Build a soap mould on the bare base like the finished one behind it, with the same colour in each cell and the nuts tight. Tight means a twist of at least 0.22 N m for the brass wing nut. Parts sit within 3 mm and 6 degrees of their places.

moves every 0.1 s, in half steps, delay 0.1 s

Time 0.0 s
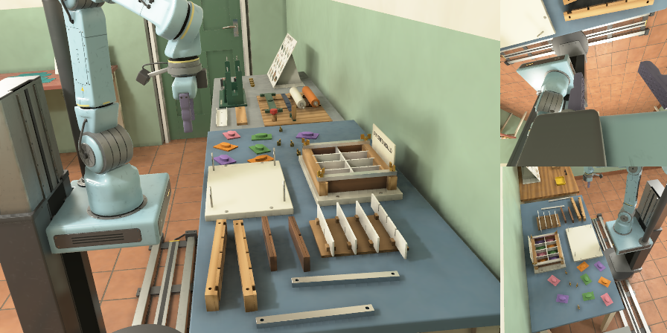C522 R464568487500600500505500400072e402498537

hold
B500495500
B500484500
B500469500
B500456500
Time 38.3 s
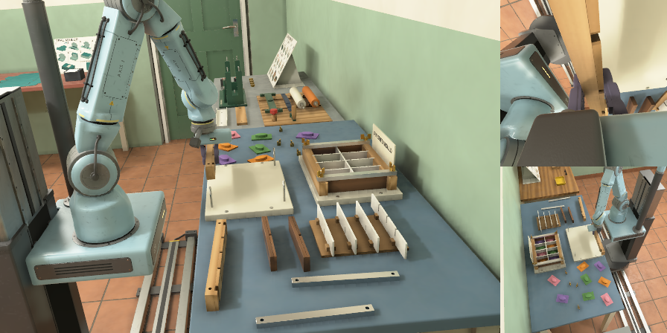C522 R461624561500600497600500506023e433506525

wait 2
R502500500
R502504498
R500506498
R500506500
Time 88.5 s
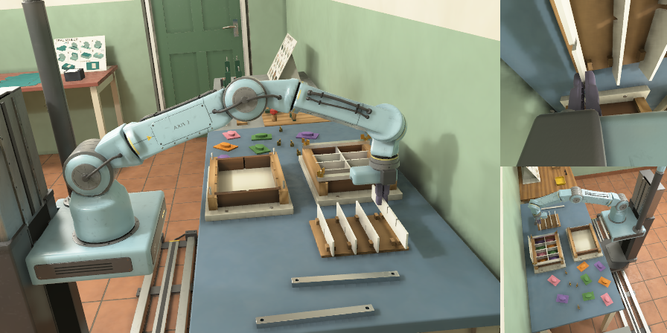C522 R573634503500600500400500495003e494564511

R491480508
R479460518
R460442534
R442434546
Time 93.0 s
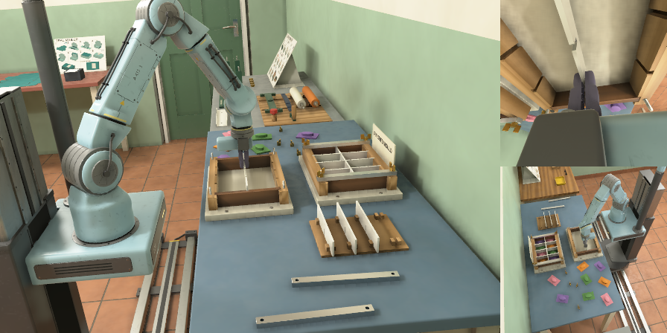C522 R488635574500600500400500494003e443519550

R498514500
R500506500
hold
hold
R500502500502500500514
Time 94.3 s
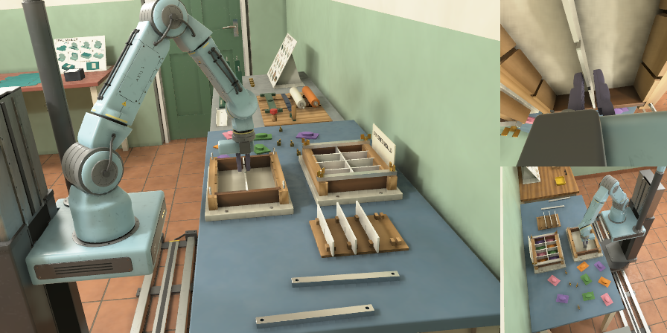C522 R489636574500600501400500494014e445520550

R529446451
R545464428500500500504
R549486417
R552498412
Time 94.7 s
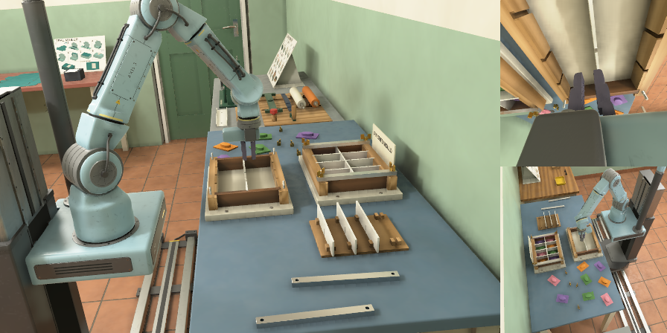C522 R495624564501600501400501494017e442514541

R555502409498500500497
R554502412
R554500414
R554500412
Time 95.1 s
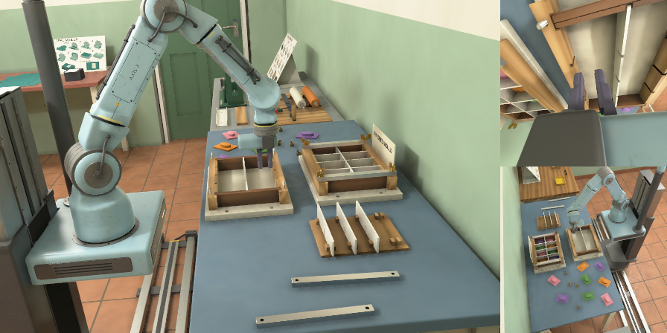C522 R506624545500600500400500494015e449515533

R554500412
R554502412
R554500412
R552500410
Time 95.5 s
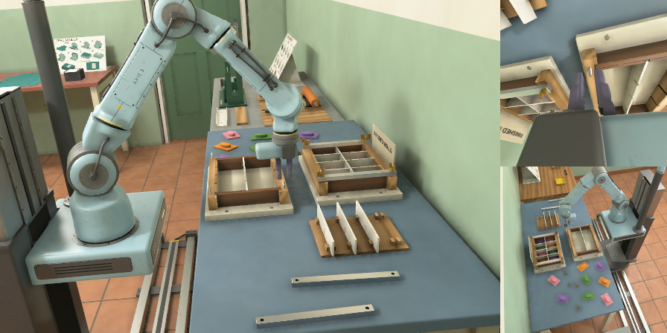C522 R518624525500600500400500494015e457518524

R552498410
R552500412e535524448
R549500419
R541506431
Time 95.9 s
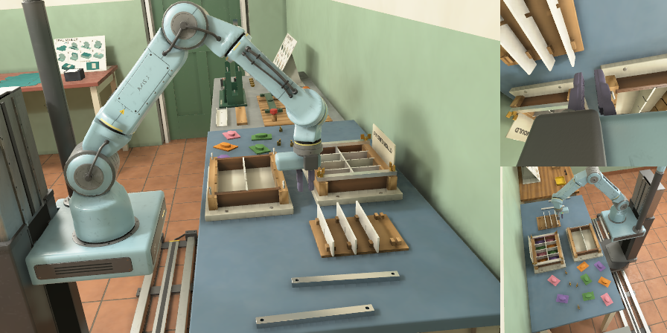C522 R530624505500600500400500494015e465523514

R531518449
R520530469
R510540488
R502538498
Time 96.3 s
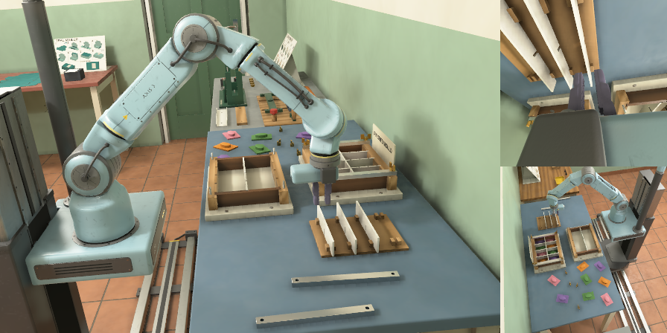C522 R537627493500600500400500494015e472529507

R500524500
R498510500
hold
hold
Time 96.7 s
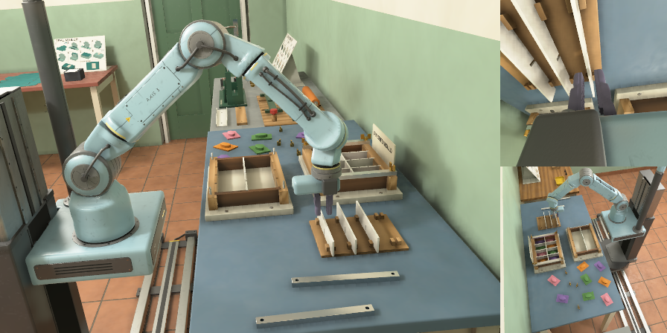C522 R537633493500600500400500494015e474532507

hold
hold
R502510500500502500500
R502522502
R498532500
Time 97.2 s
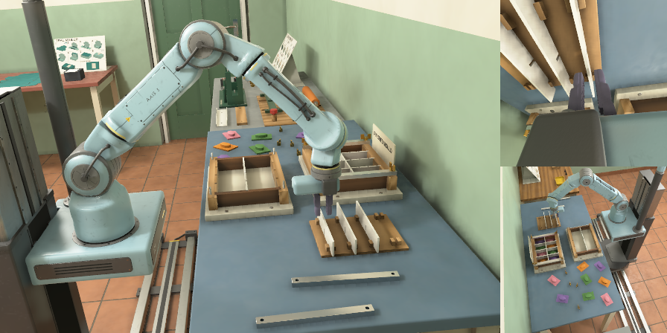C522 R537634493500600500400500494015e475532507

R494534499
R494526499
R496512501
R496502501
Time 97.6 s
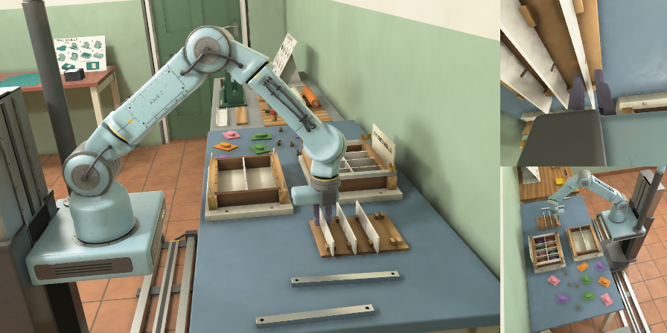C522 R536641493500600500400500495015e477535507

hold
hold
R500500500500500500485
hold
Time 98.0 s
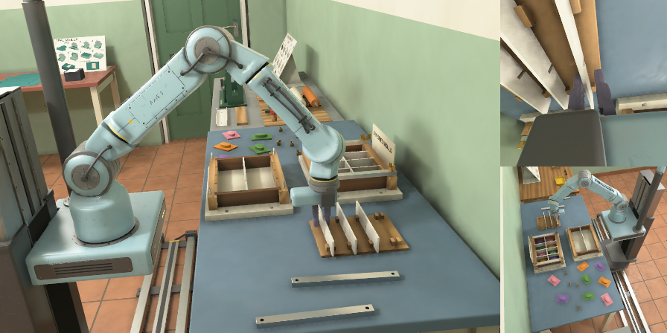C522 R536641493500600500400500495015e477535507

hold
hold
hold
hold
